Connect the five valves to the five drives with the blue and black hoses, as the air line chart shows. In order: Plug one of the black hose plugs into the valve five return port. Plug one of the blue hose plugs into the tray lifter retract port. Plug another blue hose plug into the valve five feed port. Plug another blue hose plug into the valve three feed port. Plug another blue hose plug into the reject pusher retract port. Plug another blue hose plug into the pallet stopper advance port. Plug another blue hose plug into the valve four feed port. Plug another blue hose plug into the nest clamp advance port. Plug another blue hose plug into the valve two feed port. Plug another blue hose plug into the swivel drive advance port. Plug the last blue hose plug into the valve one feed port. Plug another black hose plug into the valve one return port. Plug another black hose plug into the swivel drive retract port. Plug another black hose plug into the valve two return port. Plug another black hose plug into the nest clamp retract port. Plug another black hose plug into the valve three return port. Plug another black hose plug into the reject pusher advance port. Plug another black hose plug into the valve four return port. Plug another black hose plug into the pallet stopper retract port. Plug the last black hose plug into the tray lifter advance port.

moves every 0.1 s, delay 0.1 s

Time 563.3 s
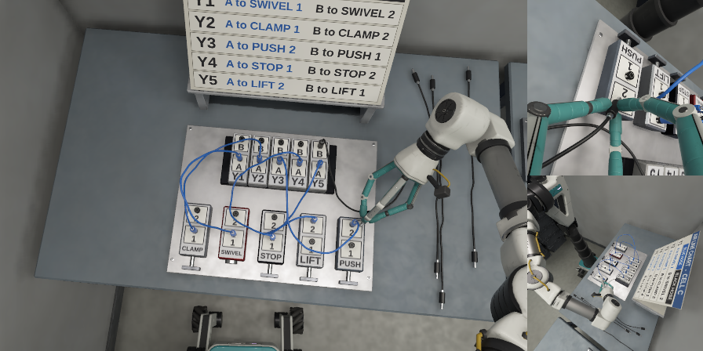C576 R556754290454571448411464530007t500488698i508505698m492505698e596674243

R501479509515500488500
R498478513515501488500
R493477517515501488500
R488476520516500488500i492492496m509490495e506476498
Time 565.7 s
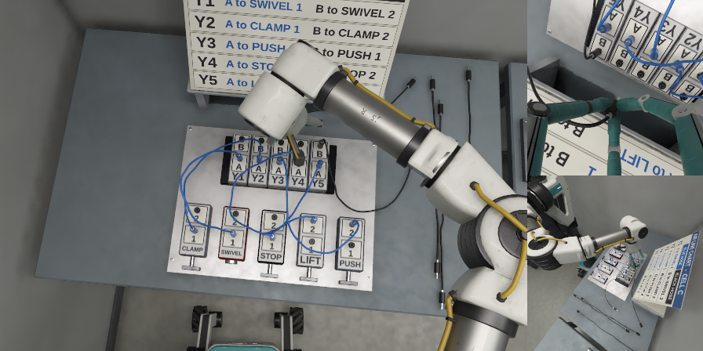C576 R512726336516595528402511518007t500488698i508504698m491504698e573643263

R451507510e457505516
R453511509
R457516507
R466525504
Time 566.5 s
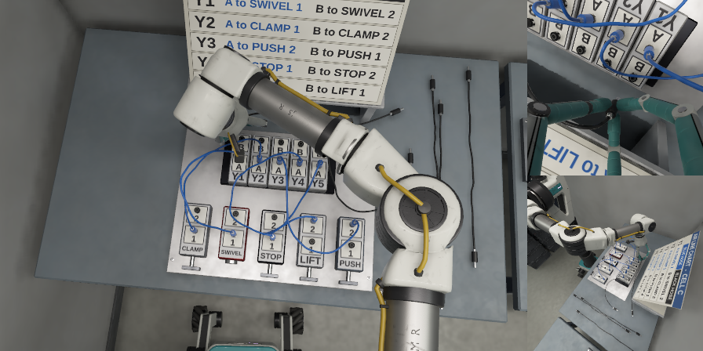C576 R487740340516594529402511518007t500488698i508504698m491504698e549651271

R496513486
R498505488t499513495i496492497
Rt500510497i488494495m513494495
hold
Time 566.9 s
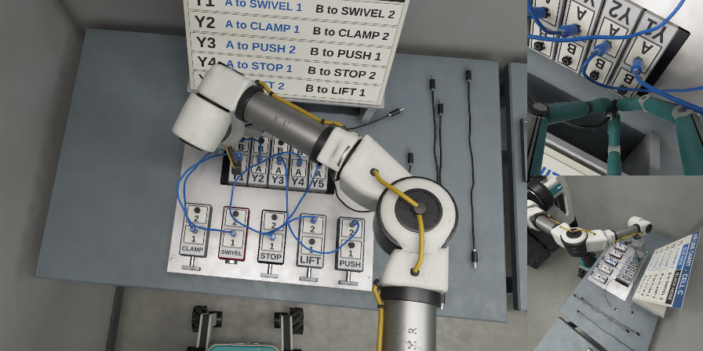C576 R486745336516594529402511518007t500489698i508504698m491504698e548654271

hold
hold
hold
R499501498499500499500
R499503498498500499500
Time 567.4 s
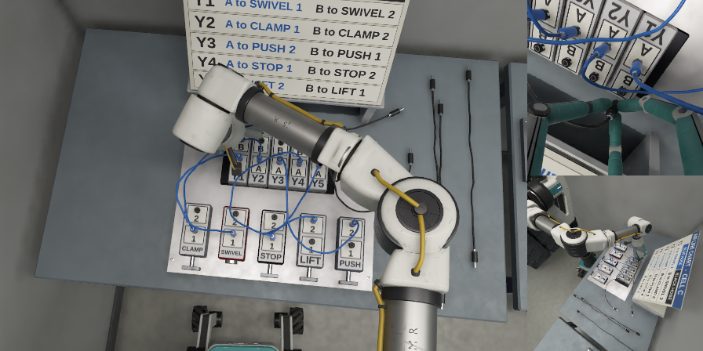C576 R486745336516594529402511518007t500489698i507505698m491505698e549654271

R498506497497500498500
R498506497
R498504498498500499500
hold
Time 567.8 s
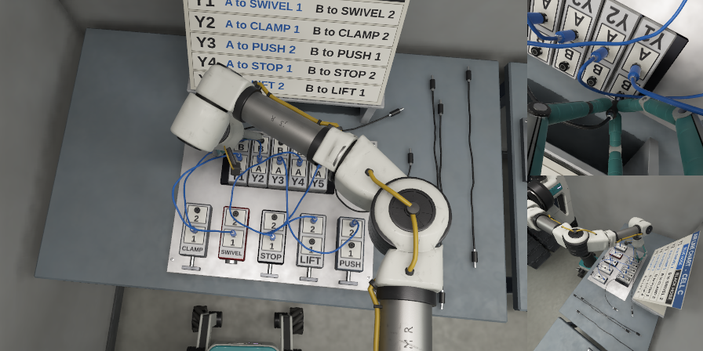C576 R485747335517595526402513518007t500489698i507505698m491505698e547655271

R499499499
R499499499
hold
hold
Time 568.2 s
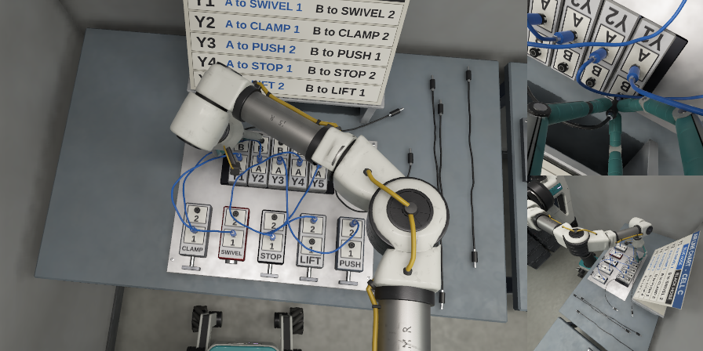C576 R485748335517595525402513518007t500489698i507505698m491505698e546655271

hold
R499500500
R500501501
R500502501
R500502501
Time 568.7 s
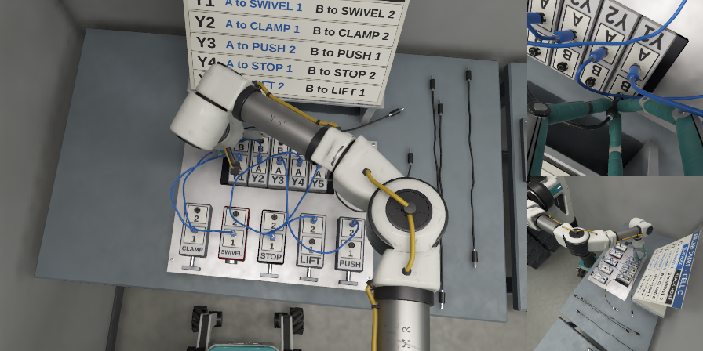C576 R485748335517595525403513518007t500489698i507505698m491505698e546656271

R499502501
R499502501
hold
R499501499
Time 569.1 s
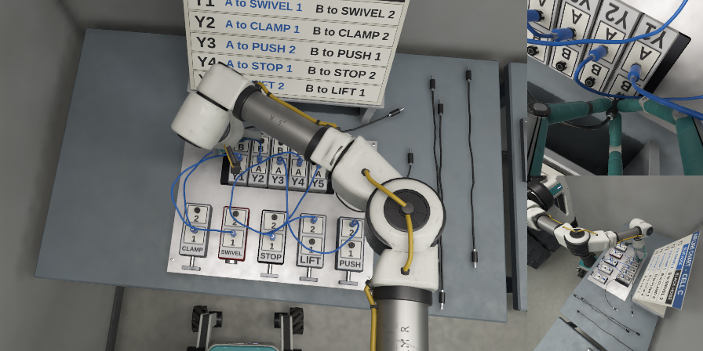C576 R485749336517595525402513518007t500489698i507505698m491505698e546656271

hold
hold
R499501499
hold
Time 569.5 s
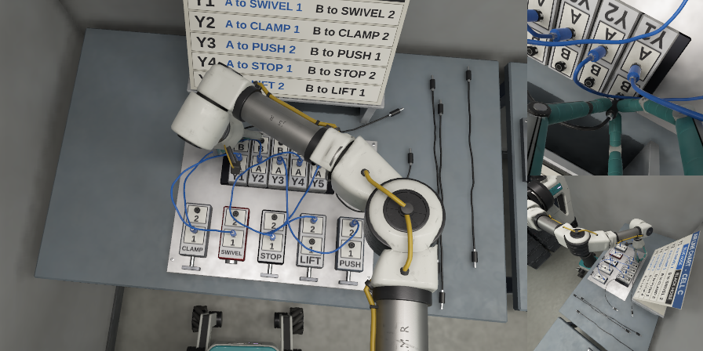C576 R485750336517595525402513518007t500489698i507505698m491505698e546656271

hold
R499501499t500511496i487491494m514491494
Rt500513496i485490494m516490493
R500501499t500515495i483489492m518489492
R500501499
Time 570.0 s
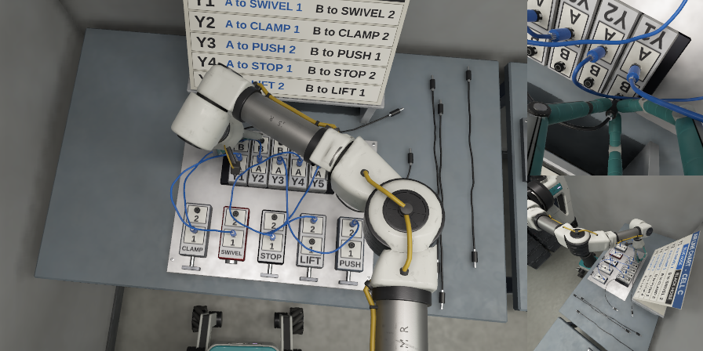C576 R485750336517595525402513518006t500489698i506505698m491505698e545657271

hold
hold
R499503499t500517493i480487490m522487489
R499505499t500518493i479486490m523487489
R499507499i479486489
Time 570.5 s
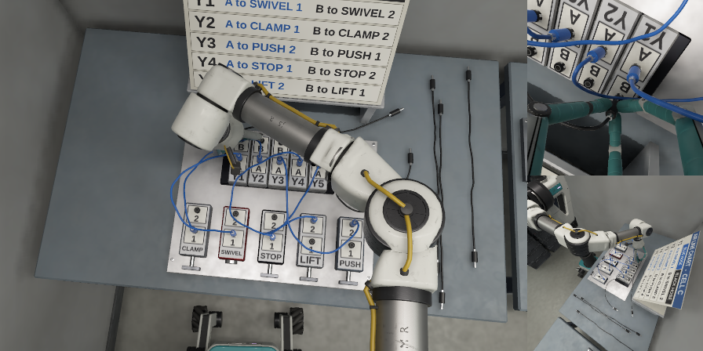C576 R485750336517595525402513518006t500489698i506505698m491505698e546657271

R499507500t500518493m523486489
hold
hold
hold
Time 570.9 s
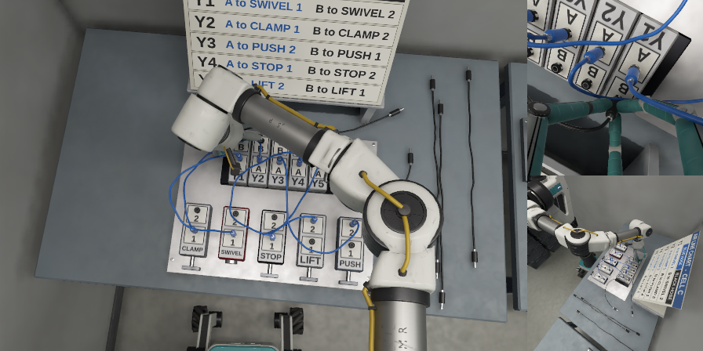C576 R485751336517595526403513518006t500489698i506505697m492505698e545658271

R500506499t500521492i475484488m527485487
R500508499t500522491i475484487m528484486
R501510500i474484487
R501511500
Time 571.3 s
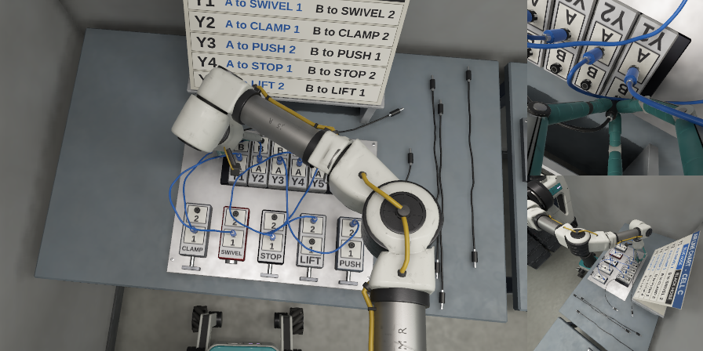C576 R485752336517595526402513518005t500489698i506505697m492505698e545658271

R500510500
hold
hold
R501505500
R501501500t500521492i476485488m526485487
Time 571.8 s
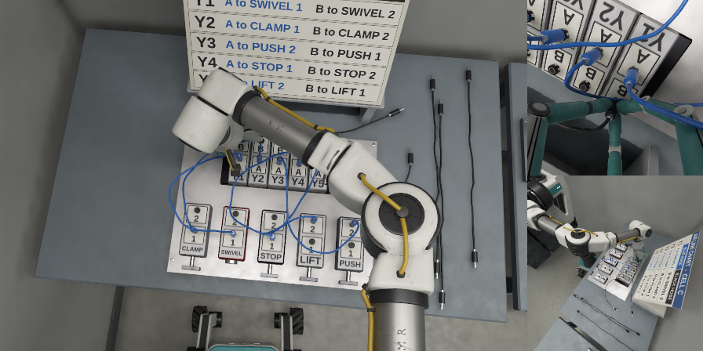C576 R485753336517595526402513518005t500489698i506505697m492505698e545659271

R501498500t500520493i477485489m525486488
R500495500
R500495500t500519493i478485489m524486488
hold
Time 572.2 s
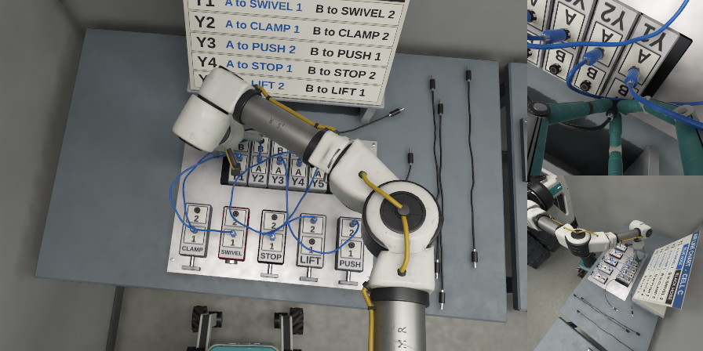C576 R485752336517595525402513518006t500490698i506505698m492505698e545658271

hold
hold
R499497499t500516494i480487490m521487490
R499498499t500508498i491493496m510493496
Rt500496501i505501500m497501500
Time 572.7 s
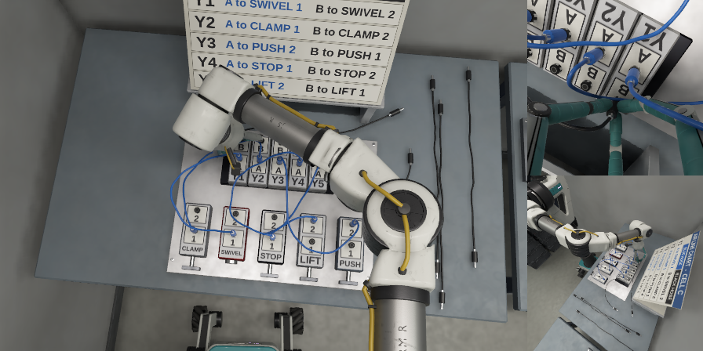C576 R485752336517595525402513518006t500490698i506505698m492506698e545658271

R499497499t500492501i509504501m492504501
Rt500492501i510504501m492504501
hold
Rt500499501i502501501
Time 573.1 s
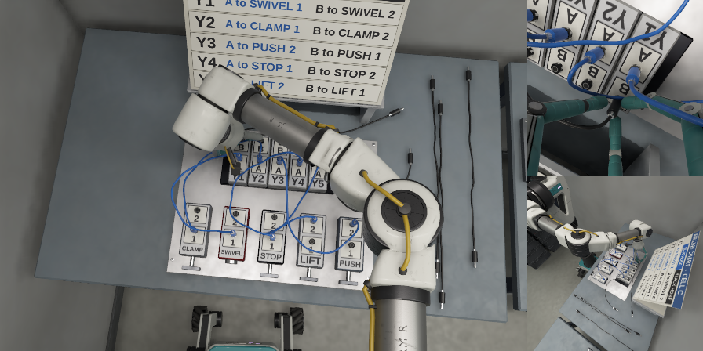C576 R485752336517595525402513518022t500482699i514509699m485509699e545658271

R499498499t500501500m500499500
R499493498i499499500
R499486498
R500479499
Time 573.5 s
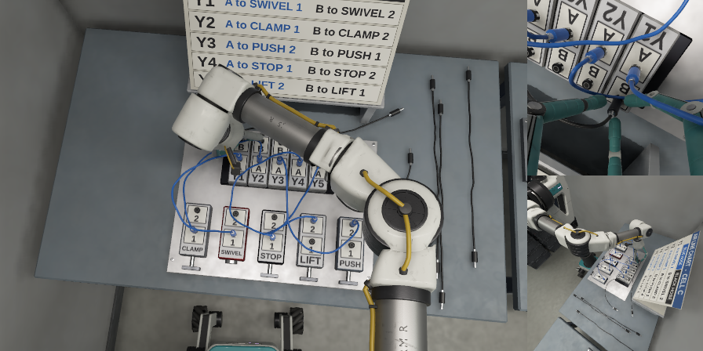C576 R485751336518595525402513518024t500482699i516509699m484509699e545657271

R501473500500499499500
R503466500500497499500
R504462499500495499500
R504471498
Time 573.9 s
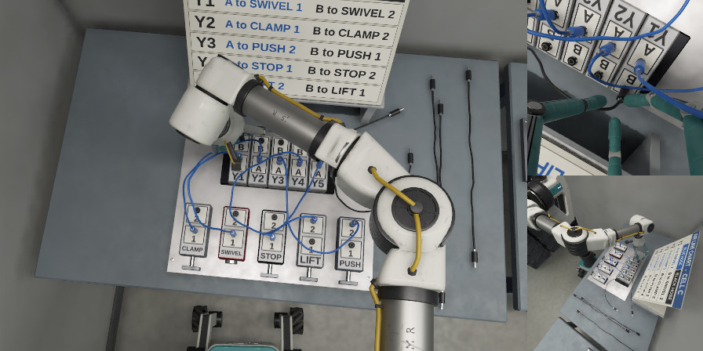C576 R486741336518595526402514516024t500482699i516509699m484509699e547653272

hold
hold
R499498500
hold
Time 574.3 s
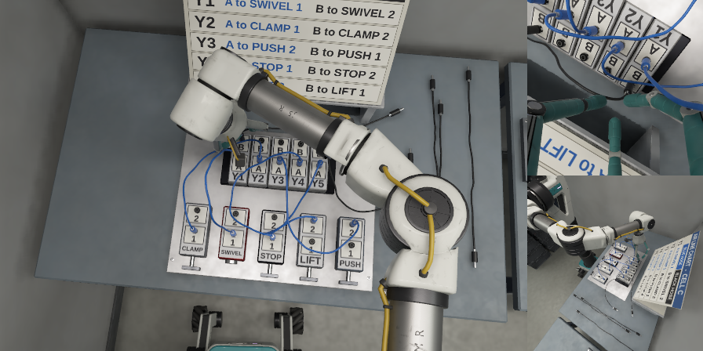C576 R487736336517595526402514513024t500482699i516509699m484509699e550649271

hold
hold
hold
hold
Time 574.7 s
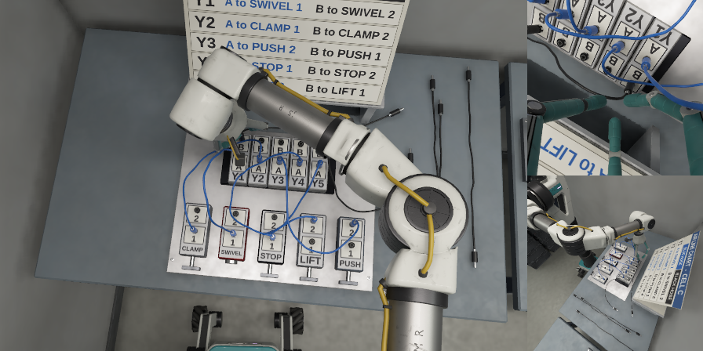C576 R487736336517595526402514513024t500482699i516509699m484509699e550649271

hold
R499489500
R499478502t500499500m500501500e500487500
R500462505
R501452506
R503446506
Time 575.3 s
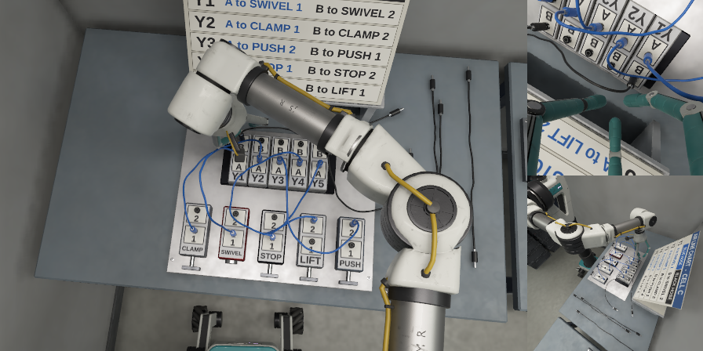C576 R487730337517595526402514513025t500481699i516509699m484510699e550646271

R505446506500499500500i501501500m499500500
R509454504500495499500
R512465501499492498500
R509479499499493499500
